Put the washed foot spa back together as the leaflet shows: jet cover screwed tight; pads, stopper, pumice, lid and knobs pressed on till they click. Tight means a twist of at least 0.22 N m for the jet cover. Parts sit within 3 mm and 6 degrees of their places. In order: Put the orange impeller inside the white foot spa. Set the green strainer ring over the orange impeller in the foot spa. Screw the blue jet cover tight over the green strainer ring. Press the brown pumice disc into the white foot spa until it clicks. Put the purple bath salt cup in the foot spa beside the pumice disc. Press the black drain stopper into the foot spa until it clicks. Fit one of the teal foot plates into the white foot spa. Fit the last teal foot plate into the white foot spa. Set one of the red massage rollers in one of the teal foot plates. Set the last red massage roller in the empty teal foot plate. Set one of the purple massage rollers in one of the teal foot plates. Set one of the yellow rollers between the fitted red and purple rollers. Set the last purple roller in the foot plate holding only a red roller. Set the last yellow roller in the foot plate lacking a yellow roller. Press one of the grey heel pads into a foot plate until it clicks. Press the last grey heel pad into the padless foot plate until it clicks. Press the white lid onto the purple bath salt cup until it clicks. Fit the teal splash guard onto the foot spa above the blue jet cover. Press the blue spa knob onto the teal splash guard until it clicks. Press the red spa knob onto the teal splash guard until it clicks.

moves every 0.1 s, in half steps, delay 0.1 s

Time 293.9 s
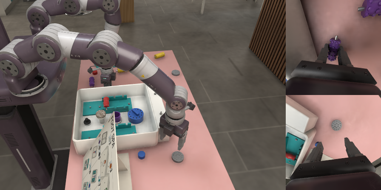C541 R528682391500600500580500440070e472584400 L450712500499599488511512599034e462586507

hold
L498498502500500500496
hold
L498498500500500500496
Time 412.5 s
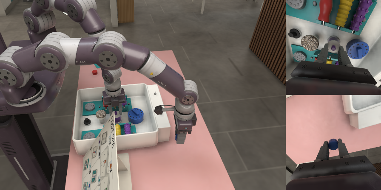C541 R535677392499600500495500600031e477583395 L468695443500600500597500523034e443574458

L498460510
L496452522500498500500
L491448536500496500500
L489454552500492500500
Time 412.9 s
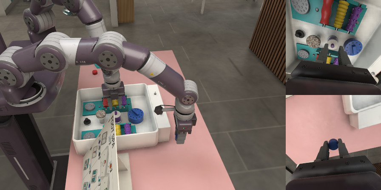C541 R535677391499600501495499600031e477583395 L467687446501600500597499524034e441568461

L489466564500486500500
L488480570500480502500
L488490576500474502506
L490494578502472500500
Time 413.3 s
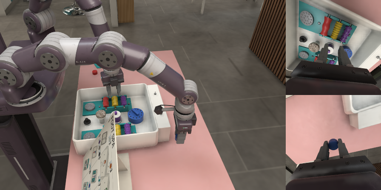C541 R535677392499600500495500600031e477583395 L465680462501600499592500538040e439558473

L488496580502472500500
L488496584502472500500
L490498586502472500500
L488500584502472500500
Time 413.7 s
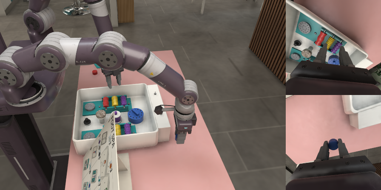C541 R535677392500600500495499600031e477583395 L463679478501600500584499555040e440556481

L490502582502472500500
L492504582500474500500
L494504582500472500500
L494506584502472500500
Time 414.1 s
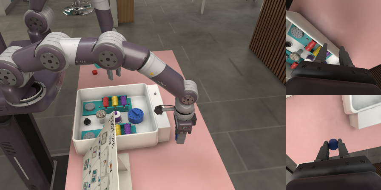C541 R535677392500600500495500600031e477583395 L462680498501600499568500573040e440556497

L492508584502472502500
L494514586502472500500
L496520588502472500500
L494520586502472500500
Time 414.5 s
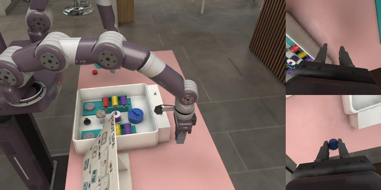C541 R535677392500600500495500600031e477583395 L461683517501600499551500586040e440559511

L496516588502472500500
L496518588502472500500
L496522590502472500500
L496518592502472500500
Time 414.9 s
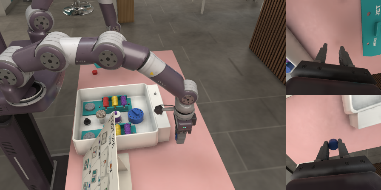C541 R535677392500600500495500600031e477583395 L460688536501600499532500595040e439565524

L498514590502472500500
L498514588502472500500
L498516588502472500500
L496516588502472500500
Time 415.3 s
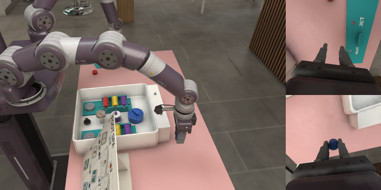C541 R535677392500600500495500600031e476582395 L460690553501600499514501599040e437569534

L494516586502472500500
L494518578504476500500
L494522568504480500500
L495528552502484500500
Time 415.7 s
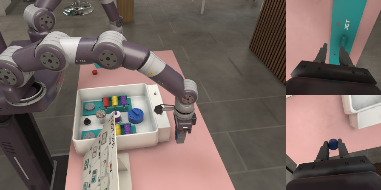C541 R535677392500600500495500600031e476582395 L459695573500600500493500600040e434579546

L497532536502488500500
L499536524
L500540516
L500536512
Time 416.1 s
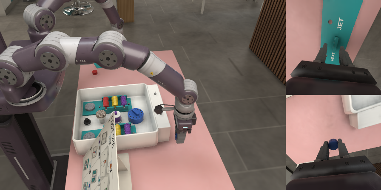C541 R535677392500600500495500600031e476582395 L459704579500600500487500599040e434588550

L500528508
L500518504
L498512500
hold
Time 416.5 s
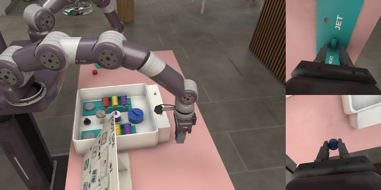C541 R535677392500600500495500600031e476582395 L460709581500600501487499599040e434593551

hold
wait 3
L500498498
L500498496
hold
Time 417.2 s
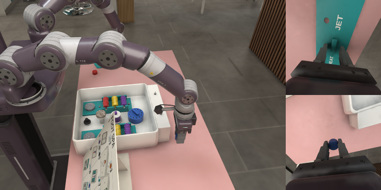C541 R535677392500600500495500600031e477583395 L460709581500600501487499599040e434594550

hold
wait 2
L498502498
L496504498498500500500
L496506498
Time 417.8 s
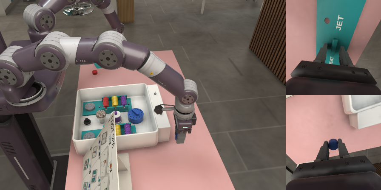C541 R535677392500600500495500600031e477583395 L460710580500600500487500599040e434594551

L496506498
L498504498
L498500498
L498498498
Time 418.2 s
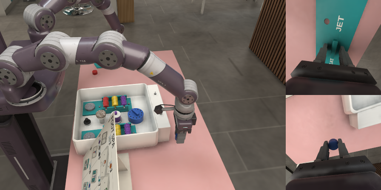C541 R535677392500600500495500600031e477583395 L459711580500600500487500599040e434595551

hold
hold
L498498500500500500460
hold
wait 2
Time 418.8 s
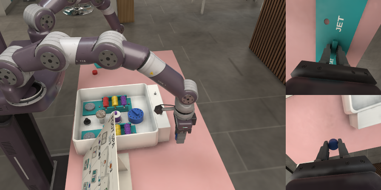C541 R535677392500600500495500600031e477583395 L459711580500600500487500599014e434596551

hold
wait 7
L498492498
L498484498500498498500
L498474498
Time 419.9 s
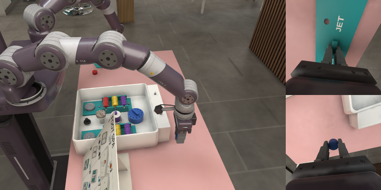C541 R535677392499600500495500600031e477583395 L459710580500600500487500599013e434594551

L500464496
L502450494500498500500
L502444488500496500500
L506438478500494500500
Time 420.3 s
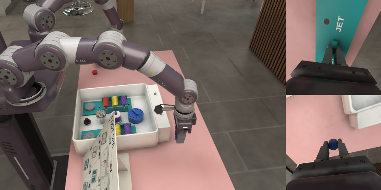C541 R535677392499600500495500600031e477583395 L460700579501600501485500599013e433585549

L511436468498492500500
L513434464498490500500
L515432460500488500500
L517436456500488500500
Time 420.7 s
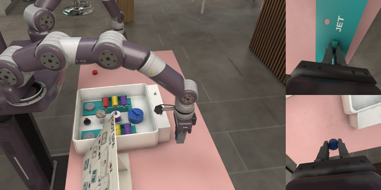C541 R535677392499600500495500600031e477583395 L463686572501600501477500597013e434572542

L517446450498486502500
L517460448498484502500
L519472448498482500500
L519484448498480500500
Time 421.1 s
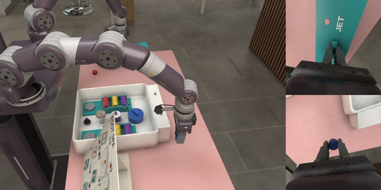C541 R535677392499600500495500600031e477583395 L467677561501600500465500594013e435563534

L517494448500478500500
L517496446500478500500
L519496446500478498500
L519494446498478498500
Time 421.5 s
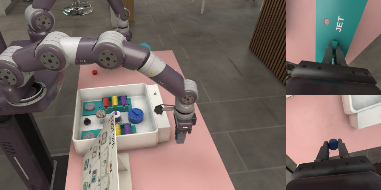C541 R535677392500600500495500600031e477582395 L472676549501600501450499586013e438561527

L519494442498478500500
L521496442500478500500
L521498442500478500500
L519496444498478500500
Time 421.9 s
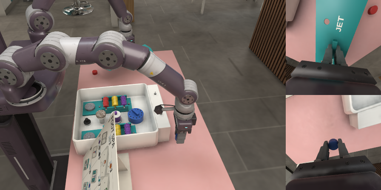C541 R535677392500600500495500600031e476582395 L476676538500600501437499577013e441560522

L517494448498480500500
L515494448500480498500
L517496446500478498500
L519498446498478500500
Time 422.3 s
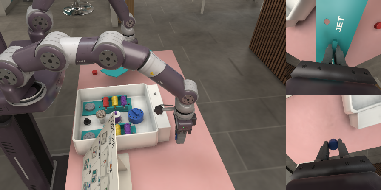C541 R535677392500600500495500600031e476582395 L481676525500600501423500564013e444560512

L519498452498480500500
L511496472500488500500
hold
hold
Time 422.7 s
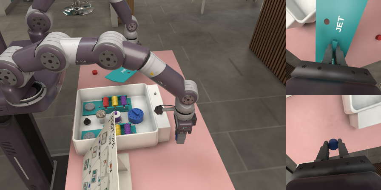C541 R535677392499600500495500600031e476582395 L484675518500600501417499556013e446560508

hold
L498498500
hold
L498498500
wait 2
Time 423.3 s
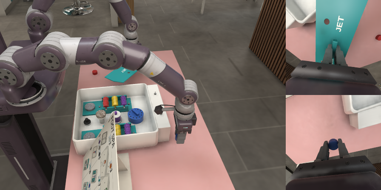C541 R535677392499600500495500600031e476582395 L484676518500600501417499556013e446560508

L506500478500490498500
L515500456500480498500
L517496448500478500500
L519492448498478500500
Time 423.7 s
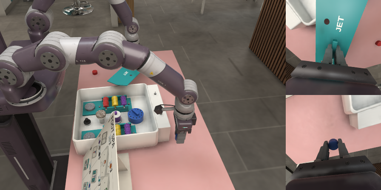C541 R535677392500600500495500600031e476582395 L486676512500600501412500547013e447561505

L521492446498478500500
L521494446500478500500
L519494446500480498500
L517494446498480498500
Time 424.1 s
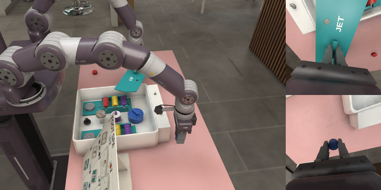C541 R535677392500600500495500600031e476582395 L492675499500600501404500530013e449562496

L517494444498478500500
L519494444500478500500
L519494446500478498500
L517494448498478498500
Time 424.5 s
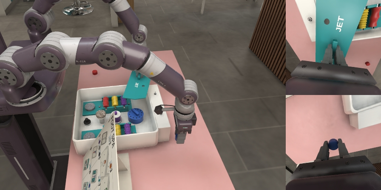C541 R535677392500600500495500600031e476582395 L496674488500600501401499515013e450563491

L517496446498478500500
L517498444500480500500
L519496442500482498500
L521496438498484498500
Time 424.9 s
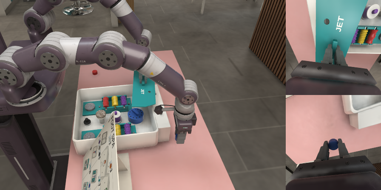C541 R535677392500600500495500600031e476582395 L501674474500600501400500496013e452567482

L522498432498488500500
L526500431498490500500
L525502437500490498500
L521502444500492498500
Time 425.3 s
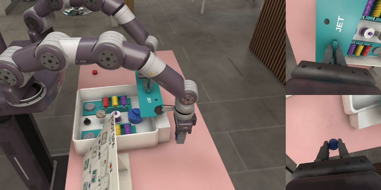C541 R535677392500600500495500600031e476582395 L507674458499600501401500487013e455573473

L517508456498494498500
L511514470
L504516484
L502516496
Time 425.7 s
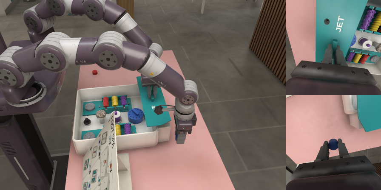C541 R535677392500600500495500600031e476582395 L510678451500600501401500484013e456579469

L500512500
L498508502500498500500
hold
hold
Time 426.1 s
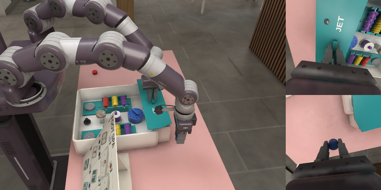C541 R535677392499600500495500600031e476582395 L510680451500600501401500483013e457582469

hold
hold
hold
L496496504
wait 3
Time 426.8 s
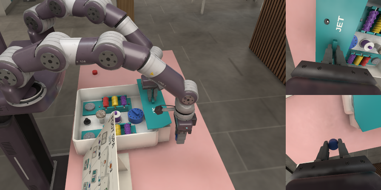C541 R535677392499600500495500600031e476582395 L510680451500600501401500483013e457581469

hold
L496500504
L496502504
L498502504498502498500
L498502502
L498502502
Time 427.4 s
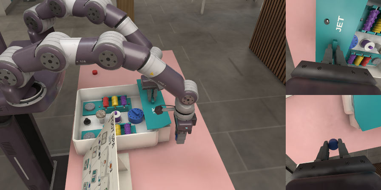C541 R535677392499600500495500600031e476582395 L510681451500600500401500484013e457581469

L496504502
L498504502
L498504502
L496504502
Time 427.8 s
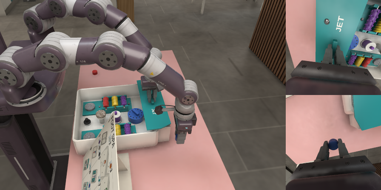C541 R535677392500600500495500600031e476582395 L510683451501600500401501484013e457583469

L496504500
L496504500
L496502502
L498500502
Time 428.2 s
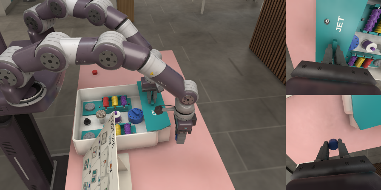C541 R535677392500600500495500600031e476582395 L510684451501600500401501484013e457583469

hold
hold
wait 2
L498498498
hold
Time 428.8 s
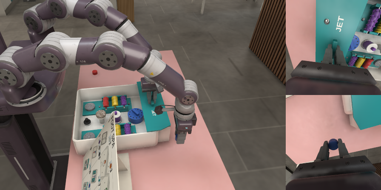C541 R535677392499600500495500600031e476582395 L510684451501600500401501484013e457584469

hold
L500498500
hold
hold
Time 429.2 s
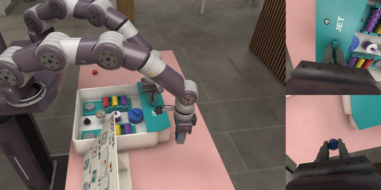C541 R535677392500600500495500600031e476582395 L510685451501600500401501484013e457584469

L498500502
hold
L498502502
hold
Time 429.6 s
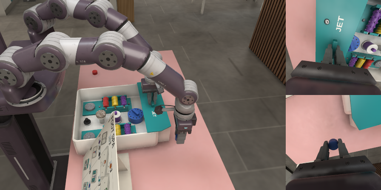C541 R535677392500600500495500600031e476582395 L510685451501600500401501484013e457585469

L498500502
L498500502
L498502502
L496504502
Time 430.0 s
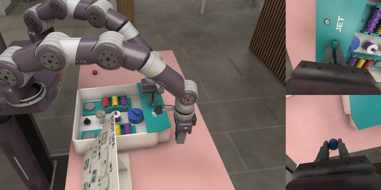C541 R535677392500600500495500600031e476582395 L510686451500600500401500484013e458586469

hold
L498506502
L498508502
L498498502
hold
